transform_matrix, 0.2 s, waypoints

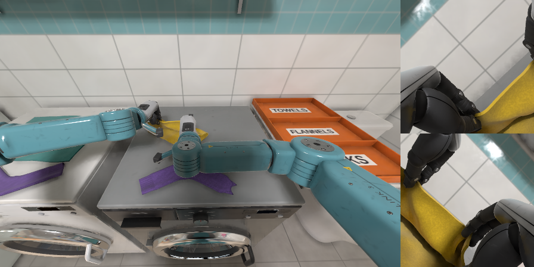R 614 46 65, 63 0 -78, 78 0 63, 46, tips 15 16 124, 21 79 126, 4 73 125. L 655 171 89, 50 -3 -87, -87 4 -50, 0, tips 15 -39 125, 22 -48 125, 3 -46 125. Base. Head 0 40. Camera 207 0 397, 76 0 -65, 0 -100 0
right matrix: 0.001 0.778 0.628 0.614 1.000 -0.003 0.002 0.046 0.003 0.628 -0.778 0.065; gripper: 0.046; thumb: 0.015 0.016 0.124; index: 0.021 0.079 0.126; middle: 0.004 0.073 0.125
left matrix: -0.053 -0.866 0.497 0.655 -0.999 0.044 -0.030 0.171 0.004 -0.498 -0.867 0.089; gripper: 0.000; thumb: 0.015 -0.039 0.125; index: 0.022 -0.048 0.125; middle: 0.003 -0.046 0.125
base: 0.000 0.000 0.000
head: 0.000 0.701

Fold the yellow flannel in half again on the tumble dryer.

right matrix: 0.007 0.889 0.458 0.618 1.000 -0.007 -0.001 0.024 0.002 0.458 -0.889 0.076; thumb: 0.015 0.015 0.124; index: 0.020 0.079 0.125; middle: 0.004 0.077 0.126
left matrix: -0.053 -0.867 0.496 0.654 -0.999 0.044 -0.029 0.172 0.004 -0.497 -0.868 0.112; thumb: 0.019 -0.074 0.107; index: 0.018 -0.026 0.113; middle: 0.006 -0.035 0.119
base: 0.001 0.000 0.000
head: 0.002 0.701
